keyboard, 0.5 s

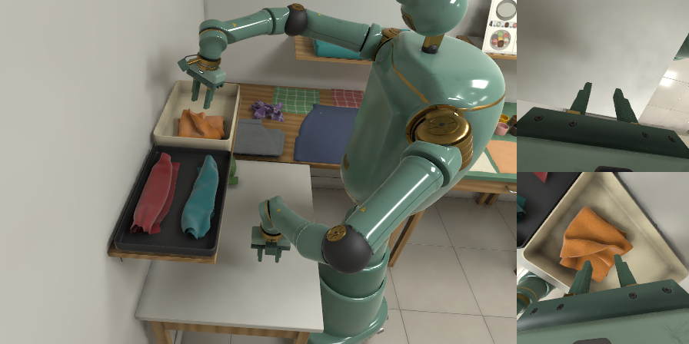R -149 600 970, -21 98 -3, -79 -16 59, 40. L 80 915 613, 0 100 0, 100 0 -4, 41. Base. Camera 1028, 4 68 73, 100 -5 0

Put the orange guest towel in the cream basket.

R> a12 f5 w9 i3 q19 j1
